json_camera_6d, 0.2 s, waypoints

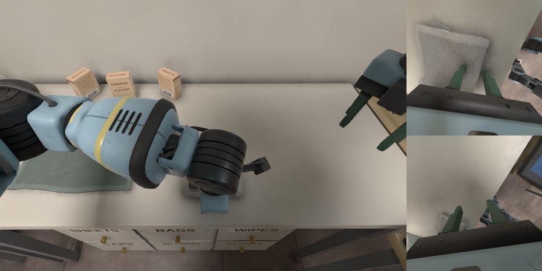R 285 -8 345, 0 62 78, 62 62 -49, 56. L 19 127 454, 0 43 90, 0 90 -43, 42. Base. Head 0 52. Camera 1277, 0 -62 -78
{"right": {"position": [0.285, -0.008, 0.345], "rotation": [0.785, -0.485, 0.386, 0.620, 0.616, -0.486], "gripper": 0.056}, "left": {"position": [0.019, 0.127, 0.454], "rotation": [1.000, 0.000, -0.001, 0.000, 0.901, -0.434], "gripper": 0.042}, "base": [0.000, 0.000, 0.000], "head": [-0.001, 0.900]}

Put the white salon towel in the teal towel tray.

{"right": {"position": [0.285, -0.008, 0.345], "rotation": [0.785, -0.485, 0.386, 0.620, 0.616, -0.486], "gripper": 0.056}, "left": {"position": [0.019, 0.129, 0.453], "rotation": [1.000, 0.000, -0.001, 0.000, 0.900, -0.435], "gripper": 0.036}, "base": [0.000, 0.000, 0.000], "head": [0.001, 0.900]}
